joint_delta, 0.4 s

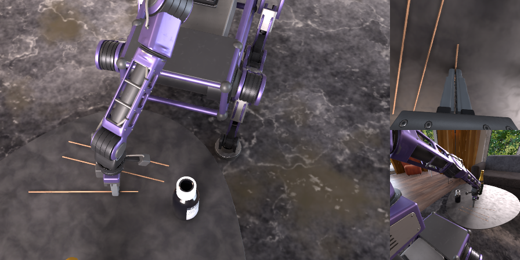R joints -5 108 -42 28 52 53 56, 644 -62 413, 1 0 -100, 96 27 0, 2. Torso joints 6. Camera 1350 283 1971, -52 -10 -85, -25 97 3

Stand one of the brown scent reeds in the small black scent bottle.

R484388565660535496406498
